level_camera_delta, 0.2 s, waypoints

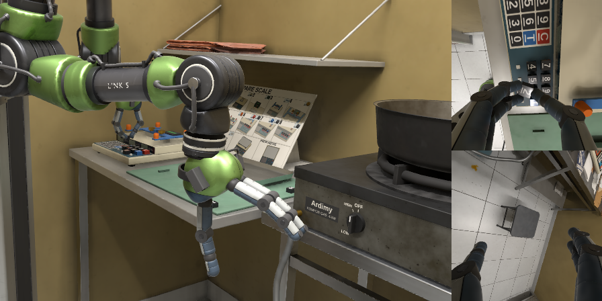R 48 273 625, 53 81 -26, 73 -59 -35, 126, tips 0 -75 146, 12 74 147, -12 74 147. L -328 323 1661, -2 100 -2, 86 3 50, 12, tips 0 15 145, 12 -15 147, -12 -12 146. Base. Camera 423, 1 21 98, 100 -5 0

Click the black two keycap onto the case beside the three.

R500500500500500500500t500500500i500500500m500500500 L488515493502462498489t500494498i500508497m500503499 B500500500
